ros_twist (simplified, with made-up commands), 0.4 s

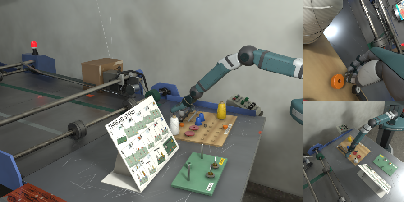R 547 -541 28, -12 -23 -97, 87 -49 0, 2, tips 15 41 124, 24 64 126, 6 50 125. Base. Camera 1010 1162 757, -17 -93 -32, -98 18 -2

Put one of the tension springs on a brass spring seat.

twist: {linear: {x: 0.000, y: 0.005, z: 0.067}, angular: {x: 0.00, y: 0.00, z: 0.00}}
gripper: {position: 0.000}
thumb: {thumb_x: 0.000, thumb_y: 0.000, thumb_z: 0.000}
index: {index_x: 0.000, index_y: 0.000, index_z: 0.000}
middle: {middle_x: 0.000, middle_y: 0.000, middle_z: 0.000}
cmd_vel: {linear: {x: 0.000, y: 0.000}, angular: {z: 0.000}}
